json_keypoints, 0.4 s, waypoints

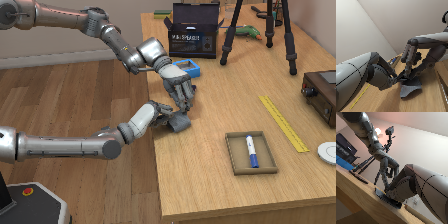R 586 438 31, 30 82 -50, 16 47 87, 0, tips 17 42 135, 20 56 136, 6 47 75, -11 44 67. L 599 488 46, 47 -13 -87, -85 23 -48, 0, tips 18 -46 133, 26 -59 135, 7 -57 134, -11 -47 60. Camera 1196 -265 656, -56 63 -54, 77 63 -6
{"right": {"points": [550.3, 340.0, 91.1, 584.1, 433.2, 22.8, 587.4, 442.6, 40.1], "thumb": [17.0, 41.9, 134.8], "index": [20.0, 55.9, 135.9], "middle": [6.5, 47.0, 75.2], "ring": [-10.8, 43.5, 67.0]}, "left": {"points": [542.8, 503.3, 150.8, 590.3, 489.9, 41.0, 607.3, 485.4, 50.7], "thumb": [17.9, -46.1, 133.1], "index": [26.0, -58.5, 135.2], "middle": [6.6, -57.3, 134.2], "ring": [-10.8, -46.9, 60.3]}}

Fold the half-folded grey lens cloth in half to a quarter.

{"right": {"points": [549.9, 336.5, 91.4, 582.2, 430.3, 23.1, 585.4, 439.7, 40.5], "thumb": [18.8, 58.7, 129.2], "index": [20.9, 38.5, 128.6], "middle": [6.5, 47.0, 70.3], "ring": [-10.7, 44.5, 62.9]}, "left": {"points": [540.1, 504.3, 145.5, 589.3, 490.4, 36.5, 606.4, 485.9, 46.7], "thumb": [17.9, -53.8, 130.1], "index": [24.8, -54.5, 134.0], "middle": [6.3, -53.5, 132.3], "ring": [-10.7, -46.2, 60.6]}}
